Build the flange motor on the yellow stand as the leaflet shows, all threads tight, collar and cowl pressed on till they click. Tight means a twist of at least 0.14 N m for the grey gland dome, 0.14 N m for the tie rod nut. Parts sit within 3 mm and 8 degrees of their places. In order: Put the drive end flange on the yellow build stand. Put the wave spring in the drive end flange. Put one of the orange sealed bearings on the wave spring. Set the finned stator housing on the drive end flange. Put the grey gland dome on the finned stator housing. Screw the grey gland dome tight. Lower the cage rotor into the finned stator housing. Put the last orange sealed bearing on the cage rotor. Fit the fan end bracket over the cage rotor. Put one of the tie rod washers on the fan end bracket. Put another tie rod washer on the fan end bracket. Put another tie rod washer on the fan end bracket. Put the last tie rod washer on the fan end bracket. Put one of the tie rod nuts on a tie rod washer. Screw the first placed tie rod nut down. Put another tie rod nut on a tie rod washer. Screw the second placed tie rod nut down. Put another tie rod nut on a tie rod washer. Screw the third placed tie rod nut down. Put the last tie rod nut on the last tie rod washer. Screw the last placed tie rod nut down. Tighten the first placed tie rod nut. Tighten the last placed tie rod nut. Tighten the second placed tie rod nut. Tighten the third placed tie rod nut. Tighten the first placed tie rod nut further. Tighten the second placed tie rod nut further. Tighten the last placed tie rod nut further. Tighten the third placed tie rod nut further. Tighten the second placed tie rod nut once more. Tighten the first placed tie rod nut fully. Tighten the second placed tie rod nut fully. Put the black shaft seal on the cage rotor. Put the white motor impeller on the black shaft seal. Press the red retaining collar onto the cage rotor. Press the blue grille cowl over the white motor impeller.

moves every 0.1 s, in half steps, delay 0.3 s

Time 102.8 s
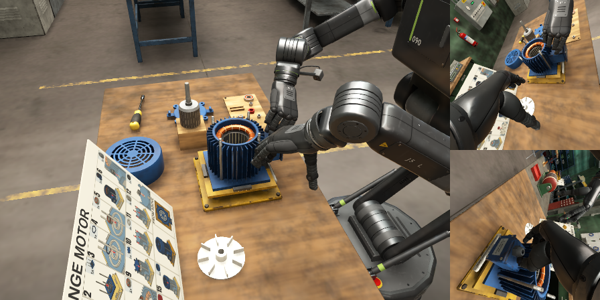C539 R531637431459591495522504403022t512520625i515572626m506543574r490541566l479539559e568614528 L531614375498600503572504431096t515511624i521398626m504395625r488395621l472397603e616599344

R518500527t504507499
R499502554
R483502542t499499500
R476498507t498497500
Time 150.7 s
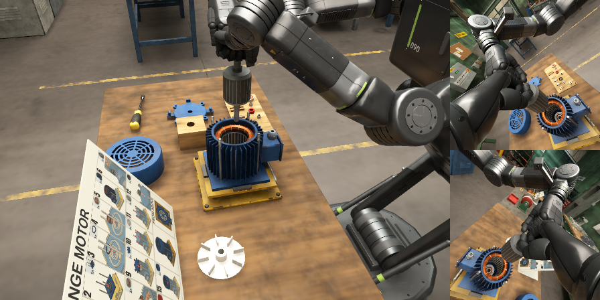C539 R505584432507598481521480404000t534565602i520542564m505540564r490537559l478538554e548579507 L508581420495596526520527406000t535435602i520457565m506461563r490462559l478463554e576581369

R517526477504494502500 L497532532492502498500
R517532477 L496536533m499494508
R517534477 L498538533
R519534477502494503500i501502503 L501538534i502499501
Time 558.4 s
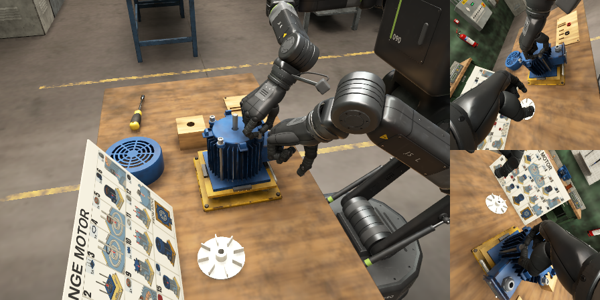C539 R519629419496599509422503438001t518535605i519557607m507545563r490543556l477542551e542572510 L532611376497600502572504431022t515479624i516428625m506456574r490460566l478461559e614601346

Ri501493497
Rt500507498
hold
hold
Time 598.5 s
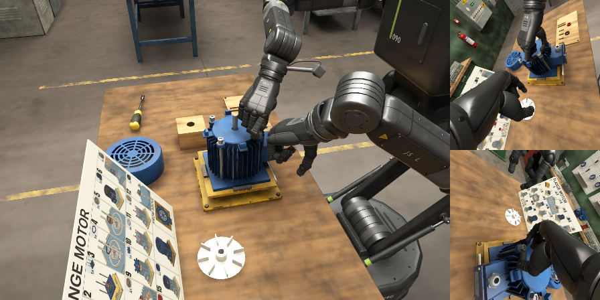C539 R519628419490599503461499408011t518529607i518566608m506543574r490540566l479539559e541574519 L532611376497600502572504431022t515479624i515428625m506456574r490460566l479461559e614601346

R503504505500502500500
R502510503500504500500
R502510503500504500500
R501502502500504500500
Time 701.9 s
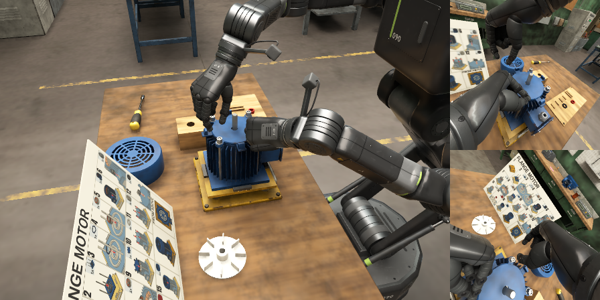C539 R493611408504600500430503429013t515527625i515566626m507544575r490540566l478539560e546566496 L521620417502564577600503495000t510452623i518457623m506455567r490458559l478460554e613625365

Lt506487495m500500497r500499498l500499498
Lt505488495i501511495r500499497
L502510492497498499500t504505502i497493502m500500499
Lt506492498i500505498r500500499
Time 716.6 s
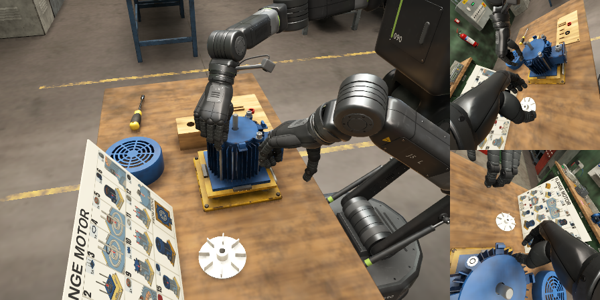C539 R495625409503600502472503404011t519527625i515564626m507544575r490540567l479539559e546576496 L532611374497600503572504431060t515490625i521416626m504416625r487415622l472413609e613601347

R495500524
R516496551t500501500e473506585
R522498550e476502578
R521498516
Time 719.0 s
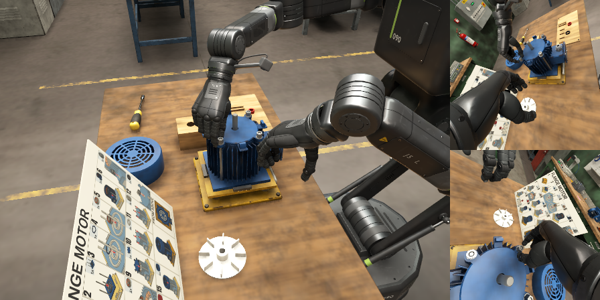C539 R494626413503600501465503406009t515530625i515564626m506544575r490540566l479539559e544576502 L531611375497600503572504431060t515490625i521416626m504416625r487415622l472413609e613601347

R505500504500536500500
R505500504500536500500
R504500502500536500500
R504500502500536500500
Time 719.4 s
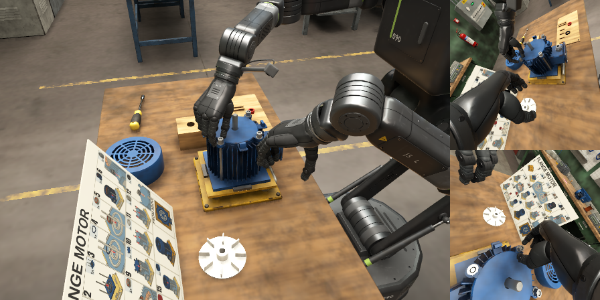C539 R494626413503600500440502420012t515528625i515566626m507544575r490540567l479539559e543572505 L531611375497600503572504431060t515490625i521416626m504416625r487415622l472413609e613601347

R504500502500534500500
R504502502500526500500
R504502502500516500500
hold
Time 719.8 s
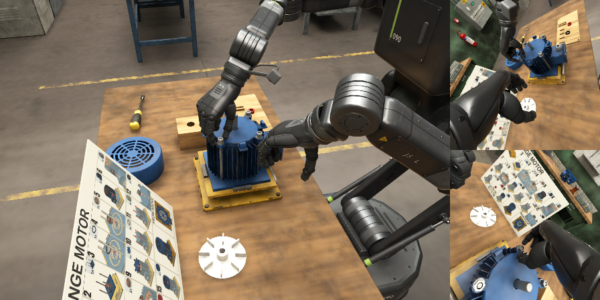C539 R495626413503600499422502437012t515528625i515566626m507544575r490540567l479539559e544570503 L531611375498600503572504431060t515490625i521416626m504416625r487415622l472413609e613601347

hold
R501500502
hold
hold
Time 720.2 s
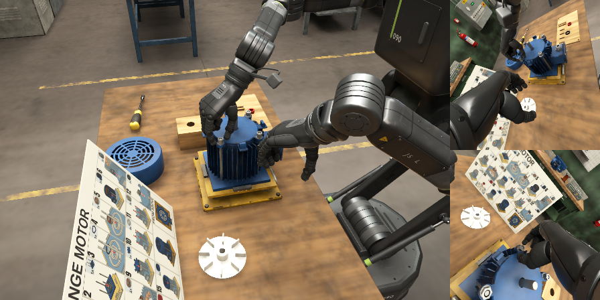C539 R495626414504600499416502445012t515528625i515566626m507544575r490540567l479539559e544569502 L531611375497600503572504431060t515490625i521416626m504416625r487415622l472413609e613601347

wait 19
Rt500503500i500496500
R501500502500498500500t500506500i500493500
R503500501500496500500t500506500
Rt500506500i500494500
R503500501498496501500t500501499i500497499
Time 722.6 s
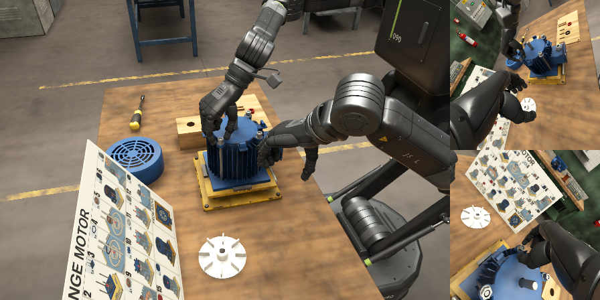C539 R495626413504600499417503445008t515530625i516563626m507544575r490540567l479539559e544569501 L531611375497600503572504431060t515490625i521416626m504416625r487415622l472413609e613601347

R503500501498494501500t500506498i501491497m500500499r500500499
R504500500500490500500t501512496i502486495m500500497r500500497l500500498
R505498501500488500500t502516495i503484494l501500497
R509500499500484500500t504516495i503485494m500500497r500500497e500498507
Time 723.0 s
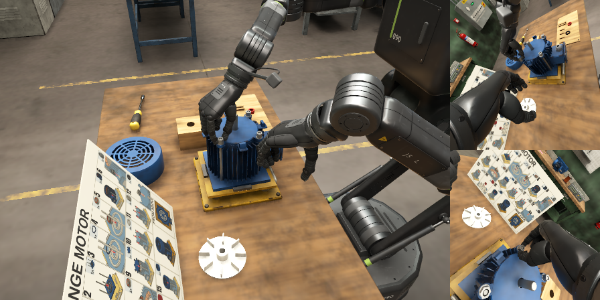C539 R495626413503600499418502442002t515534624i516557626m507544575r490540566l479539559e544570502 L531611375498600503572504431060t515490625i521416626m504416625r487415622l472413609e613601347

R509504499500480500500t504512496m500500497r500500497l501501498
R509516499502480499500t503507498m500500497r500500497l501500498
R502520496501480497500i501488495m500500497r500500497l500500498
R496502500500500500500i501488495m500500497r500500497l500500498
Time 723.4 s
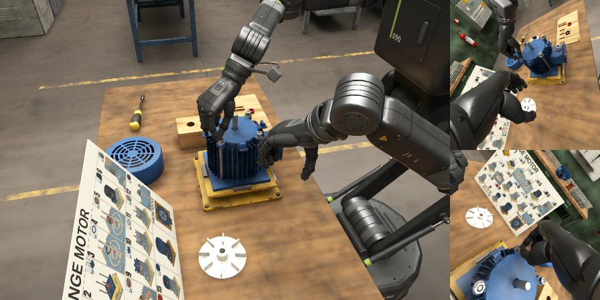C539 R495623414502600499425501434000t513545620i517553624m507544571r490540563l479539556e543569504 L532611376497600503572504431060t515490625i521416626m504416625r487415622l472413609e613601347

Ri501487494m500500497l500501498
Rm500500497r500501497l501501498
R496502500500502500500t508506499m500500497l501501498
Rl501501498
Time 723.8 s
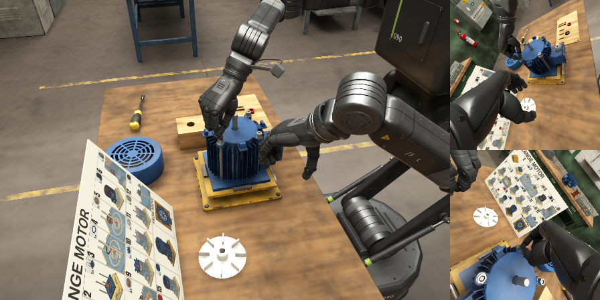C539 R496623414503600499428502431000t508545620i517553625m507545568r491539560l478540554e543569504 L532611375497600503572504431060t515490625i521416626m504416625r487415622l472413609e613601347

Rm499500497r499501499
R497510499500502500500t509505500i501493497m499500499r499501501l501500500
R497518499502504499500t508495502i499506501m499499504r499500505l501499504
R499520498502504499500t510487504i498515502m499500506r499500507
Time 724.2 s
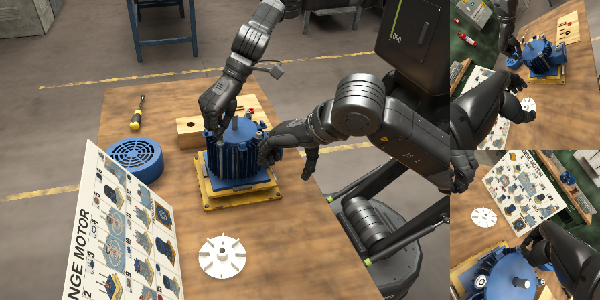C539 R495624413503600499427502432000t507543620i517549623m507545565r491540557l478541552e543569504 L531611375497600503572504431060t515490625i521416626m504416625r487415622l472413609e613601347

R500518500502504499500t510486504i497518503m500500506r500500507l502498506
R500514500502504499500i496522504m500499505r500500505l501499504
R500510500i495525506l501499503
Ri494528506
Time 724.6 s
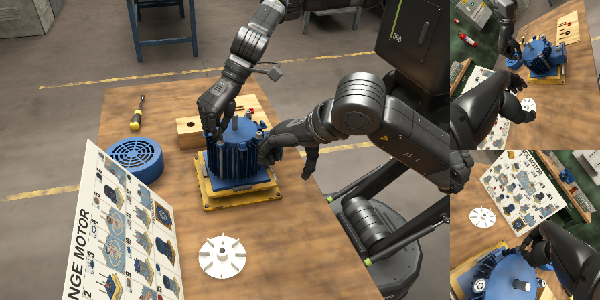C539 R495624413503600499425502434000t512533623i518548620m506545571r490540563l478540557e544569502 L532611375497600503572504431060t515490625i521416626m504416625r487415622l472413609e613601347

Rt500499500i494532507
Ri493535506
Ri493537506
Ri493540505
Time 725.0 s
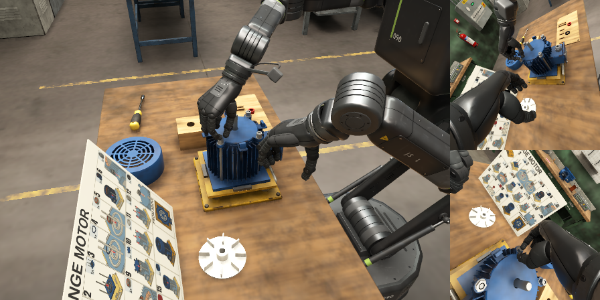C539 R495624413503600500425502434004t515528624i518550620m507545575r490540566l478539560e544569502 L532611375497600503572504431060t515490625i521416626m504416625r487415622l472413609e613601347

Ri492542504
Ri492544504
R495506496500506500500t500499500i492546503
R496498493500514500500i496524505
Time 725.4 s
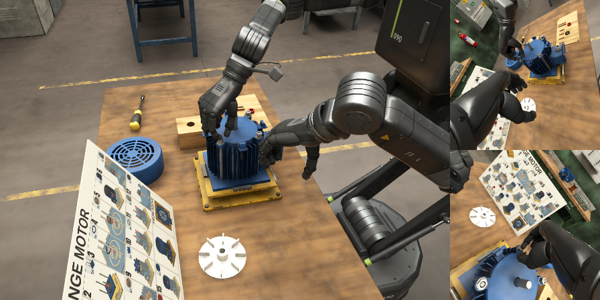C539 R496624413503600500425502434006t515528624i517553621m507545575r490540566l478539560e544569502 L532611375497600503572504431060t515490625i521416626m504416625r487415622l472413609e613601347

R497502495500512500500i501494499
R501502502500506500500i503477499
R504512507i502486499
R504514507
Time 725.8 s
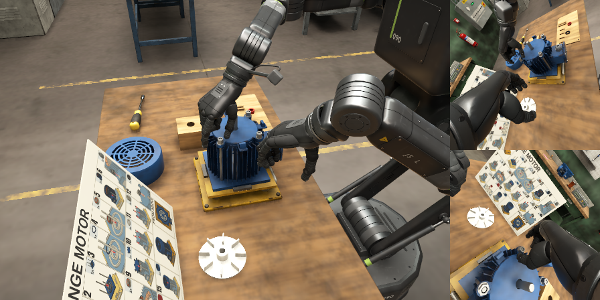C539 R495625412504600500421503439022t515527624i512586627m506544574r490540566l478539560e544569501 L531611375498600503572504431060t515490625i521416626m504416625r487415622l472413609e613601347

R502510503
R501510502
hold
hold
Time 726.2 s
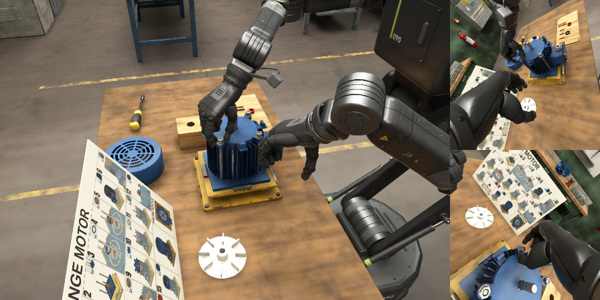C539 R495626412504600500420503440013t515527624i515568626m507544574r490540566l478539560e544570501 L532611375497600503572504431060t515490625i521416626m504416625r487415622l472413609e613601347

hold
hold
hold
hold
hold
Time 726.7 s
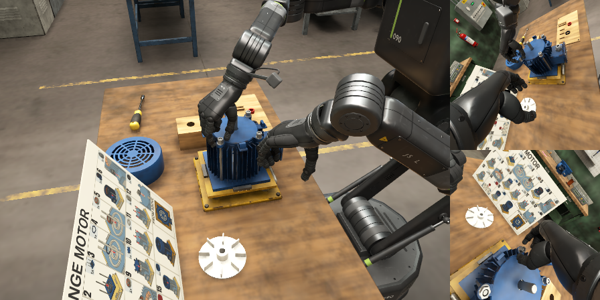C539 R495626412504600500420503440013t515527624i515567626m507544574r490540566l478539560e544570501 L531611375497600503572504431060t515490625i521416626m504416625r487415622l472413609e613601347

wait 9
R501510502t500502500i500496500
R502510499t500508500i500494500
R502510499498498501500t500510500i500494499e501516502
Rt500504500i500493499e500520500 L501498502
Rt500504500i500495500
Rt501501500i500498500
R497508506500500500500t501506499i501495498m499500498r500501498l501501498
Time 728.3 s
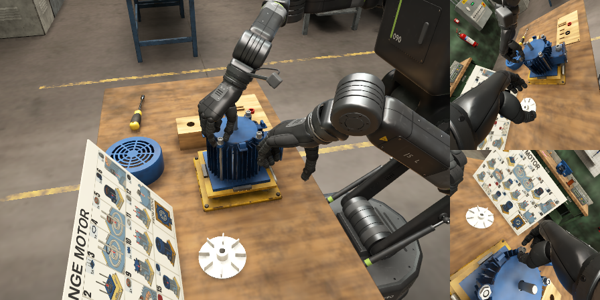C539 R495626412504600499420503439006t515532624i516562626m507544574r490540566l478539560e544571500 L531611375497600503572504431060t515490625i521416626m504416625r487415622l472413609e613601347

Rt500502501i500498500m499500501r500501500l501500500
R496508505500500500500t500501499i500496499m499499500l501500500
Rt500505498i500493498m500499498r500500498l501500498
Rt500501500i499499500m499500500r499500500l501500500
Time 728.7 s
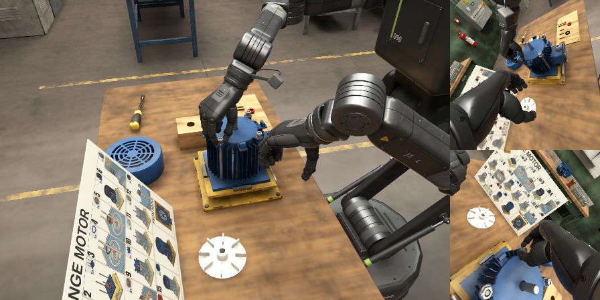C539 R495626412504600499421503438001t516535624i517558625m507544574r490540565l478539559e544572501 L532611375497600503572504431060t515490625i521416626m504416625r487415622l472413609e613601347

Rt500506499i500496499m500500499r500500499l501500500
Rt500509498i501495498m500500497r500500497l500501498
Rr500500497l501500497
Rr500500497l501501497
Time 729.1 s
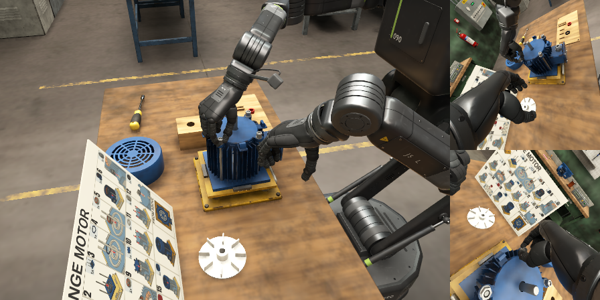C539 R495627411504600499421502438000t516534624i516555625m506544573r490540565l479539558e544572501 L532611375497600503572504431060t515490625i521416626m504416625r487415622l472413609e613601347

Rm500500497r500500497l501501498
Rm500500497l500501498
Rm500500497r500500497l500500498
Rm500500497r500501497l500500498
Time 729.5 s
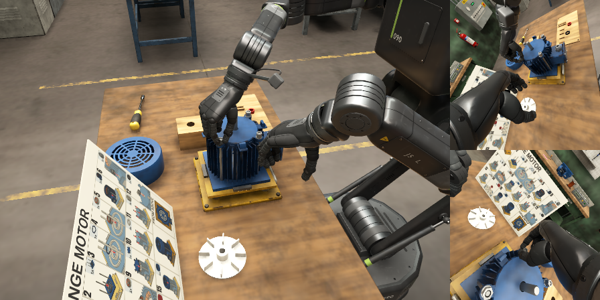C539 R496626411504600499421502438000t516537623i517552623m506544571r490540562l479540556e544572500 L532611375497600503572504431060t515490625i521416626m504416625r487415622l472413609e613601347

R496508514m500500497l500501498
Ri500496499m500500497r499501498l500501498
Rm500500497r499501499
Rm500500497r499501499
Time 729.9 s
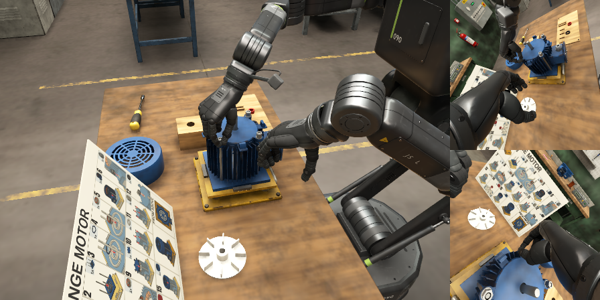C539 R495626411504600499421502438000t519541623i517553624m506545568r491541558l478540553e544572500 L531611375497600503572504431060t515490625i521416626m504416625r487415622l472413609e613601347

Ri501496498
Ri501497499r500501499
Rt496502500r500501500
Rm500499499
Rt497503499i500496498
Rt497502500i500497499
R497508511t497500500i500499500m500499501r500499501l501500501
R498508513502498499500t496499500i499500500m500499502r500499502l501499502
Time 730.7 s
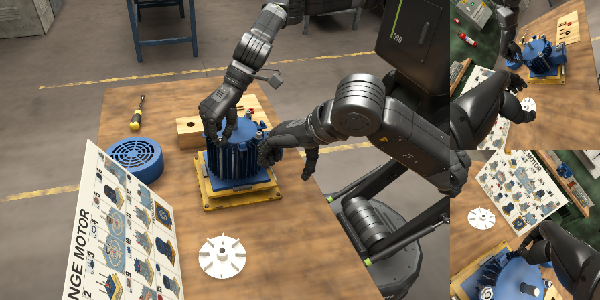C539 R495626411504600499421502438000t519541623i517553624m507545565r490543557l477541551e544572500 L532611375497600503572504431060t515490625i521416626m504416625r487415622l472413609e613601347

Rt496499500i499500500m499499503r500499503l501499503
R495508512i499500500m499499503r500499503l501499503
Rt497498501i500502501m499499503r500499504l501499503
Rm500499503l501499503
Ri500501500m500500503r500500503
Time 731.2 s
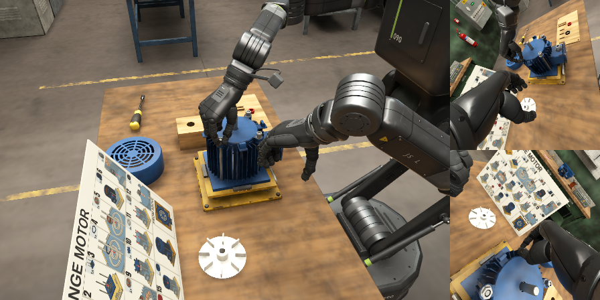C539 R496626411504600499422503437000t518540623i516554625m507545568r490542559l478540554e544572501 L532611375497600503572504431060t515490625i521416626m504416625r487415622l472413609e613601347

Rt497500500m500500502l501500502
Ri500498499r500500502
Rm500500501
Ri500498500
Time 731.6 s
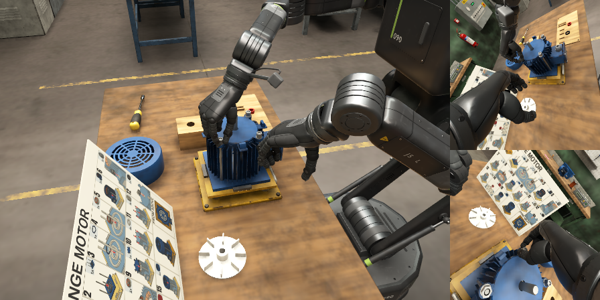C539 R495626412504600499422503437000t517536625i516556626m506544572r490541563l478539557e544572501 L532611375497600503572504431060t515490625i521416626m504416625r487415622l472413609e613601347

hold
Ri500500499
Ri500499500
hold
Rt500504499i500499500
R499508505i500497499m500500499r500500499l500500499
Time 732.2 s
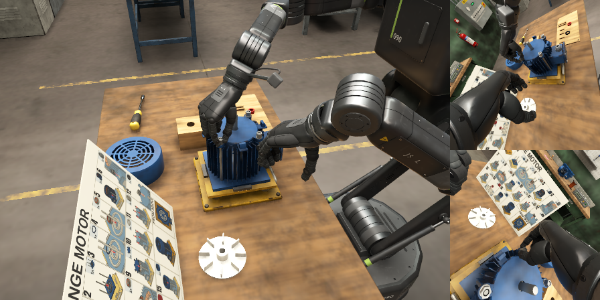C539 R495626411504600499422503437000t515535625i517555625m506544573r490540565l479539558e544572501 L532611375497600503572504431060t515490625i521416626m504416625r487415622l472413609e613601347

Rt500504499i500499499
R499508505501500502500i500499500
Rt499502500i499501500
hold
hold
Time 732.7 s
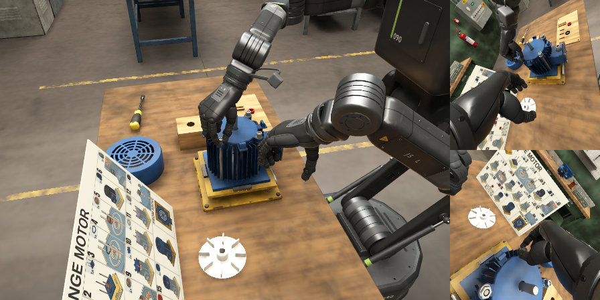C539 R495626411504600499422503437000t516536624i517555625m506544573r491540564l478539558e544572501 L532611375497600503572504431060t515490625i521416626m504416625r487415622l472413609e613601347

hold
Rl501500501
hold
Rm500499500r499500501
R497508506502498499500
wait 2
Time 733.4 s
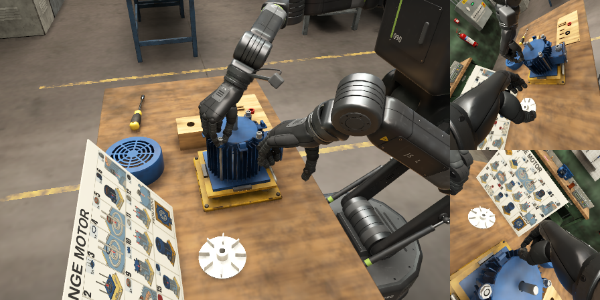C539 R495626411503600499422502437000t515535625i516557626m507544573r491540564l478539558e544572501 L532611375497600503572504431060t515490625i521416626m504416625r487415622l472413609e613601347

hold
Rm499500500
hold
hold
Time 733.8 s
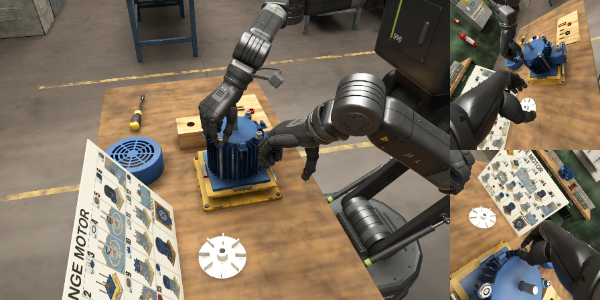C539 R496626411504600500423503436000t515535625i516557626m507544573r490540565l478539559e544572501 L532611375497600503572504431060t515490625i521416626m504416625r487415622l472413609e613601347

hold
Ri500498500
R497506506t500502499i500499500
R496504505t500498500i499503500
R496500505t500494500i499507500m500500501r500500501l501500501
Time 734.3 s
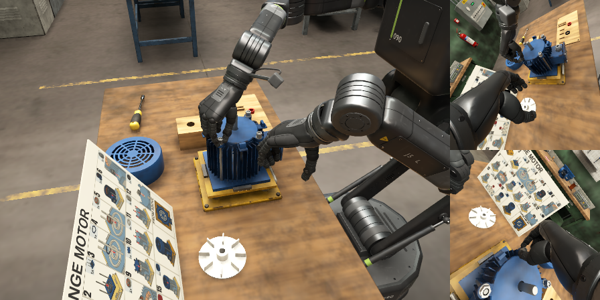C539 R495626411504600500423503436001t515535625i516557626m506544573r490540565l478539559e544572501 L532611375497600503572504431060t515490625i521416626m504416625r487415622l472413609e613601347

R499494505t500492500i499510500
R500486504
R504480502
R504478500
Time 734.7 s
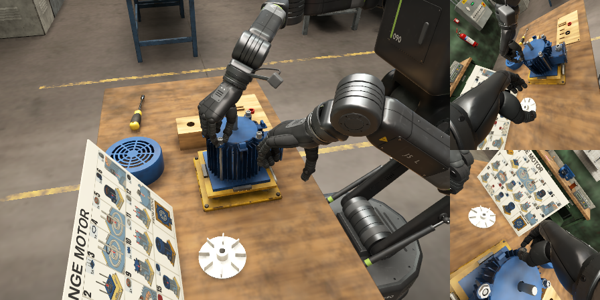C539 R495626412504600500423503436006t516532624i516561626m506544575r490540566l478539559e544572501 L531611375498600503572504431060t515490625i521416626m504416625r487415622l472413609e613601347

R503482501
R501488502
hold
hold
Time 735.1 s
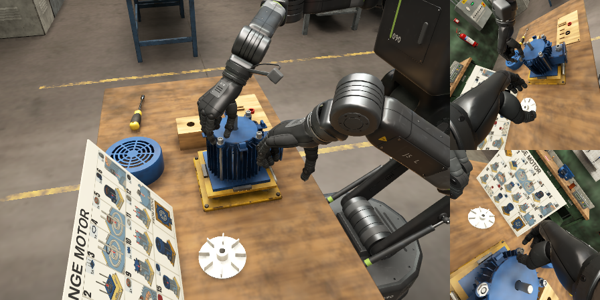C539 R495623412504600500423503437013t515527624i515566626m506544574r490540566l479539559e544571501 L531611375497600503572504431060t515490625i521416626m504416625r487415622l472413609e613601347

hold
R504498502
hold
hold
hold
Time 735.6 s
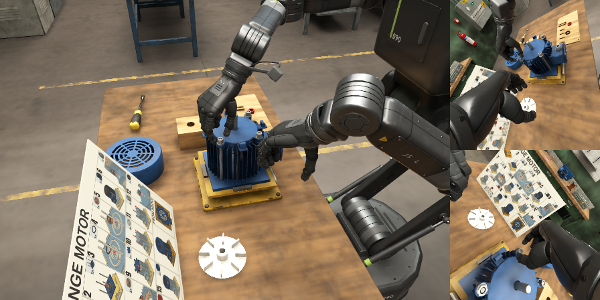C539 R495622412504600500423503436013t515527625i515566626m506544574r490540566l479539559e544570501 L531611375498600503572504431060t515490625i521416626m504416625r487415622l472413609e613601347

hold
R501498506498510501500
R501500509498522501500
R499500510500532500500
R498500508500534500500
R498504508500530500500
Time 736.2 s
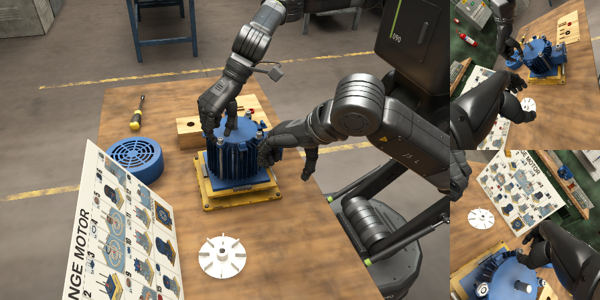C539 R495623412504600500421503438013t515527625i515566626m506544574r490540566l479539559e544570501 L531611375498600503572504431060t515490625i521416626m504416625r487415622l472413609e613601347

R500508507500524500500
R500514507500516500500
R500514504
R502510503
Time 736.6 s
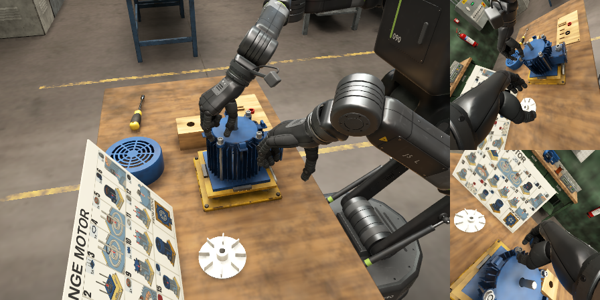C539 R494624413504600499409503459013t515527625i515566626m506544574r490540566l479539559e545570498 L531611375497600503572504431060t515490625i521416626m504416625r487415622l472413609e613601347

hold
hold
hold
hold
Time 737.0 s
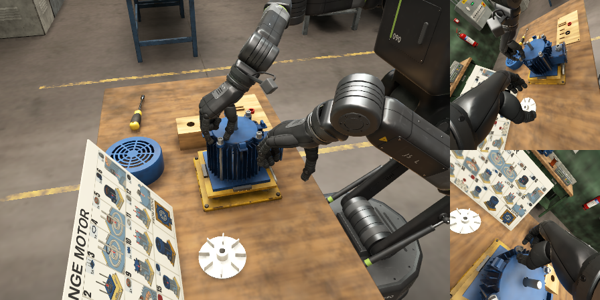C539 R494626414503600498407503464013t515527624i516567626m507544574r490540566l479539560e545571498 L531611375498600503572504431060t515490625i521416626m504416625r487415622l472413609e613601347

hold
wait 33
R501498502501500495500
R501496502504500491500
R502494499503500489500
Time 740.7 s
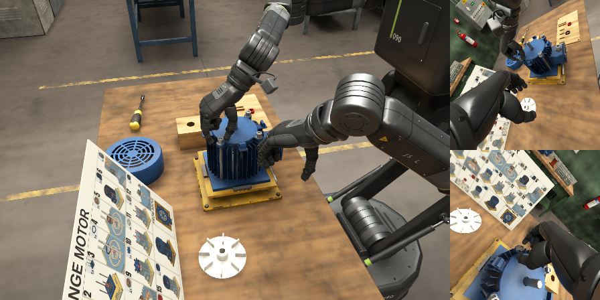C539 R494626414504600499407503463014t515527624i516567626m507544574r490540566l479539560e545571498 L531611375497600503572504431060t515490625i521416626m504416625r487415622l472413609e613601347

R503492498503498489500
R504494500505498488500
R505496501505500488500
hold
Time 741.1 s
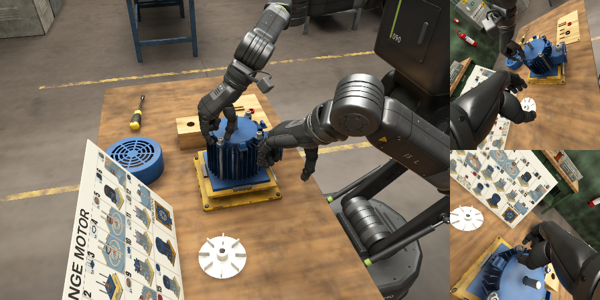C539 R494626414510599501407510463013t515527624i515567626m506544574r490540566l479539560e546571495 L531611375498600503572504431060t515490625i521416626m504416625r487415622l472413609e613601347

hold
hold
hold
hold
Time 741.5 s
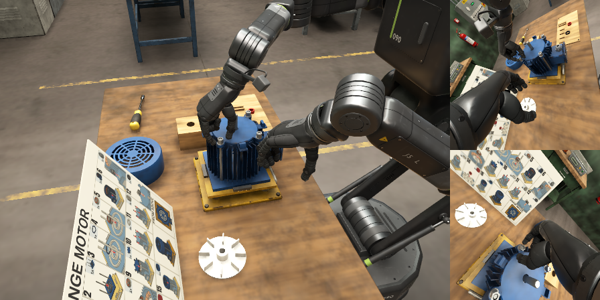C539 R495626413517599503409517463013t515527624i515567626m506544574r490540566l479539560e548571492 L531611375498600503572504431060t515490625i521416626m504416625r487415622l472413609e613601347

R501498502
hold
R504498502
R508496502
R508494502
hold
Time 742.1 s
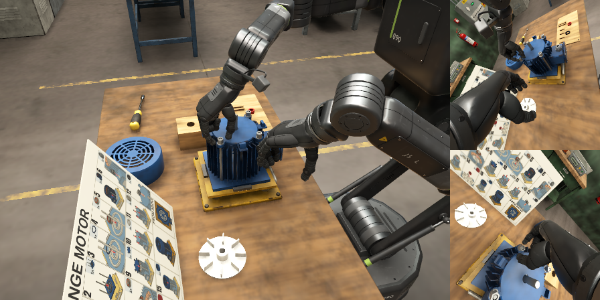C539 R495626413517599503408517463013t515527624i515567626m506544574r490540566l479539560e548571491 L531611375497600503572504431060t515490625i521416626m504416625r487415622l472413609e613601347

hold
hold
hold
hold
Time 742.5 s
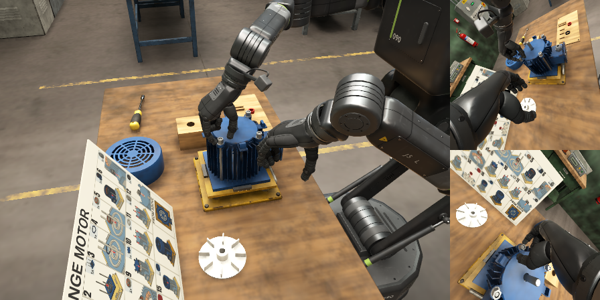C539 R496625413517599503408517463013t515527624i515567626m506544574r490540566l479539560e547571492 L531611375498600503572504431060t515490625i521416626m504416625r487415622l472413609e613601347

R506498503
R512500505
R512500505e498494504
R511498503
R509498499
hold
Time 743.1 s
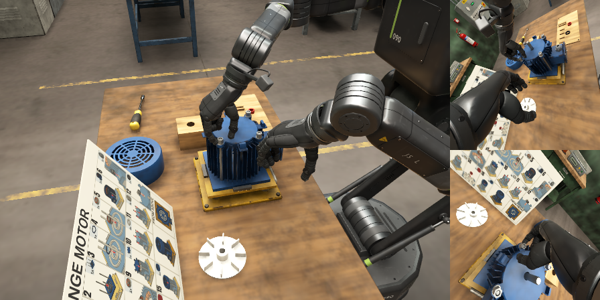C539 R497625414516599503408516464014t515527624i515568626m507544575r490540566l479539560e547570493 L531611375498600503572504431060t515490625i521416626m504416625r487415622l472413609e613601347

hold
R507500500
hold
Ri500497499
